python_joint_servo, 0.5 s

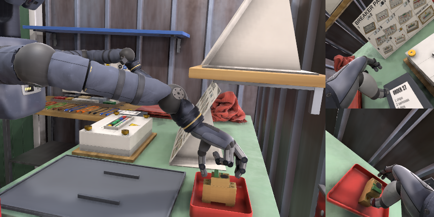R joints 97 32 -114 57 73 -39 47, 782 -290 906, 15 -3 -99, 98 -11 15, 67, tips 15 6 124, 24 88 125, 6 88 125, -10 40 66, -21 39 60. L joints 118 86 -111 118 79 -62 28, 486 376 977, 0 -1 -100, -99 13 0, 60, tips 15 -9 124, 24 -84 126, 6 -84 125, -10 -40 66, -21 -39 59. Torso joints 626. Base. Camera 679 -969 1192, -8 98 -19, 99 9 5
right.servo_j([1.689, 0.550, -1.996, 0.987, 1.282, -0.681, 0.820])
right.gripper.move(0.067)
right.move_thumb(0.015, 0.006, 0.124)
right.move_index(0.024, 0.088, 0.125)
right.move_middle(0.006, 0.088, 0.125)
right.move_ring(-0.010, 0.040, 0.066)
right.move_little(-0.021, 0.039, 0.060)
left.servo_j([2.067, 1.494, -1.939, 2.057, 1.381, -1.080, 0.488])
left.gripper.move(0.060)
left.move_thumb(0.015, -0.009, 0.124)
left.move_index(0.024, -0.084, 0.126)
left.move_middle(0.006, -0.084, 0.125)
left.move_ring(-0.010, -0.040, 0.066)
left.move_little(-0.021, -0.039, 0.059)
torso.move(0.626)
base.move(0.000, 0.000, 0.000)

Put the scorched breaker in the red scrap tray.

right.servo_j([1.868, 0.716, -2.044, 1.361, 1.170, -0.799, 1.016])
right.move_middle(0.007, 0.088, 0.125)
right.move_ring(-0.010, 0.040, 0.065)
right.move_little(-0.021, 0.040, 0.060)
left.servo_j([2.068, 1.494, -1.939, 2.058, 1.380, -1.081, 0.489])
left.gripper.move(0.061)
left.move_index(0.024, -0.085, 0.126)
left.move_middle(0.006, -0.085, 0.125)
